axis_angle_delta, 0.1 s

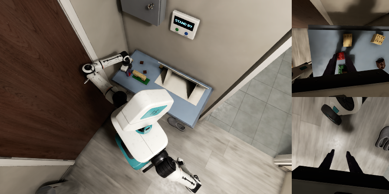R 190 -340 440, 0 0 -100, 87 50 0, 50. L 276 562 885, 0 0 -100, 85 52 0, 31. Base. Camera -14 -182 2128, 21 34 -92, 82 -57 -2

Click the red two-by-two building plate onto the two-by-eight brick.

right position: 0.0 0.0 0.0
left position: 0.0 0.0 0.3; rotation: 0.90 -0.11 -0.41 0.1; gripper: 0.1
base: 0.0 0.0 0.0
